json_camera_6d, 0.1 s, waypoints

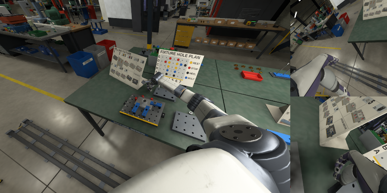R 44 -66 898, 0 69 73, -29 -69 66, 17, tips 15 31 124, 24 62 125, 6 62 125, -10 40 59, -21 40 54. L -579 176 220, 0 69 73, 47 64 -61, 96, tips 15 12 123, 21 -106 124, 4 -106 125, -13 -107 122, -28 -104 102. Base. Head -28 47. Camera 1497, 0 -69 -73
{"right": {"position": [0.044, -0.066, 0.898], "rotation": [-0.956, 0.213, -0.202, -0.294, -0.694, 0.658], "gripper": 0.017, "thumb": [0.015, 0.031, 0.124], "index": [0.024, 0.062, 0.125], "middle": [0.006, 0.062, 0.125], "ring": [-0.010, 0.040, 0.059], "little": [-0.021, 0.040, 0.054]}, "left": {"position": [-0.579, 0.176, 0.220], "rotation": [0.885, -0.338, 0.320, 0.466, 0.642, -0.608], "gripper": 0.096, "thumb": [0.015, 0.012, 0.123], "index": [0.021, -0.106, 0.124], "middle": [0.004, -0.106, 0.125], "ring": [-0.013, -0.107, 0.122], "little": [-0.028, -0.104, 0.102]}, "base": [0.000, 0.000, 0.000], "head": [-0.485, 0.813]}

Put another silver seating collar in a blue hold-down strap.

{"right": {"position": [0.032, -0.103, 0.823], "rotation": [-0.953, 0.219, -0.208, -0.302, -0.692, 0.656], "gripper": 0.001, "thumb": [0.015, 0.044, 0.120], "index": [0.023, 0.055, 0.123], "middle": [0.006, 0.056, 0.123], "ring": [-0.010, 0.041, 0.057], "little": [-0.021, 0.041, 0.052]}, "left": {"position": [-0.579, 0.176, 0.221], "rotation": [0.885, -0.338, 0.320, 0.466, 0.643, -0.608], "gripper": 0.096, "thumb": [0.015, 0.012, 0.123], "index": [0.021, -0.106, 0.124], "middle": [0.004, -0.106, 0.125], "ring": [-0.013, -0.107, 0.122], "little": [-0.028, -0.104, 0.102]}, "base": [0.000, 0.000, 0.000], "head": [-0.477, 0.812]}
